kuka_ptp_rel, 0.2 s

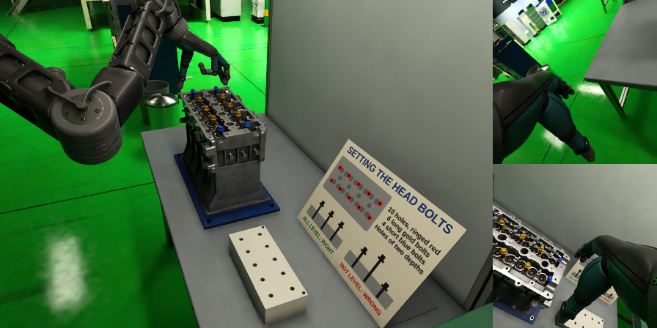R joints -33 63 51 124 46 -95 55, 388 -573 453, 0 0 -100, 64 -77 0, 96, tips 15 -12 123, 24 106 124, 7 106 126, -10 40 66. L joints 40 12 -64 80 9 -70 62, 576 -4 163, 0 0 -100, -100 0 0, 96, tips 15 12 123, 21 -106 124, 4 -106 125, -13 -107 122. Torso joints 450. Camera -445 -968 782, 80 26 -54, 31 -95 0

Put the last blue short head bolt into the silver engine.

END
